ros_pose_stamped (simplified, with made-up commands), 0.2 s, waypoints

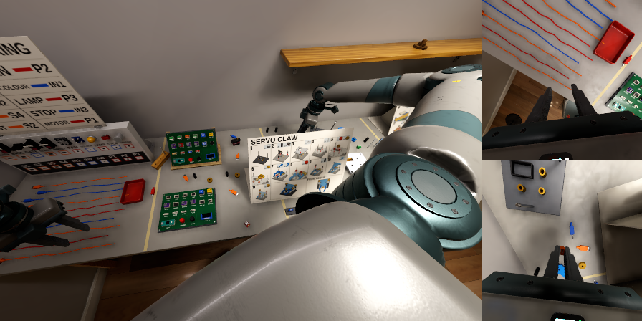R 463 -641 68, 10 8 -99, -65 76 0, 12. L 504 353 127, 0 0 -100, 27 -96 0, 50. Base. Head -33 54. Camera 115 -41 695, 49 -32 -81, -55 -84 0
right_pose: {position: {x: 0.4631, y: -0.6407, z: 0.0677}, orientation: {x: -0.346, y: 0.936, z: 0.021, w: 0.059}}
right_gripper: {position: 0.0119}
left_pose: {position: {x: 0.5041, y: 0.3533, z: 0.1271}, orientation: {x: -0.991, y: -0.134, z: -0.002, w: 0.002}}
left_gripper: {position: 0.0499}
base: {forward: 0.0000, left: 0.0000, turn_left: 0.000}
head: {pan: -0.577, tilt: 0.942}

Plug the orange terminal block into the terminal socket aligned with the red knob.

right_pose: {position: {x: 0.4574, y: -0.5989, z: 0.0894}, orientation: {x: -0.466, y: 0.883, z: 0.023, w: 0.055}}
right_gripper: {position: 0.0000}
left_pose: {position: {x: 0.5043, y: 0.3535, z: 0.1269}, orientation: {x: -0.991, y: -0.134, z: -0.002, w: 0.001}}
base: {forward: -0.0001, left: -0.0002, turn_left: 0.000}
